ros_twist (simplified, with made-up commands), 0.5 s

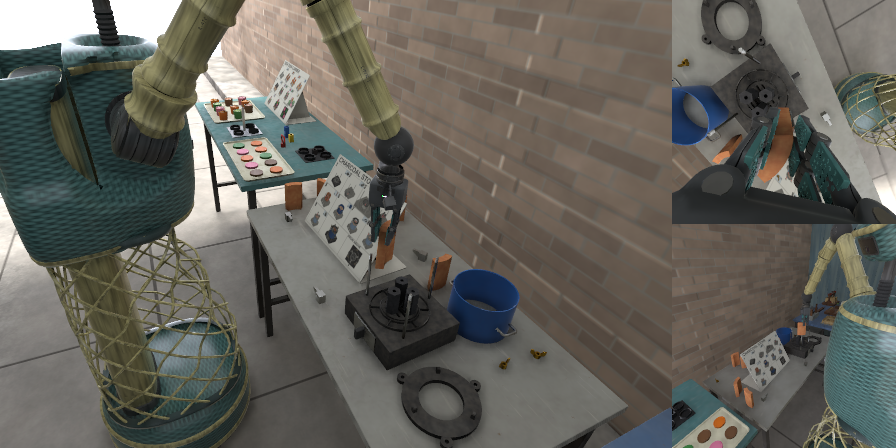R 542 -539 318, 0 0 -100, -65 76 0, 23. Base. Camera 14 -1231 892, 41 73 -54, 88 -47 3

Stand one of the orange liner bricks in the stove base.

twist: {linear: {x: -0.001, y: 0.002, z: -0.053}, angular: {x: 0.00, y: -0.03, z: 0.00}}
gripper: {position: 0.010}
cmd_vel: {linear: {x: 0.000, y: 0.000}, angular: {z: 0.000}}
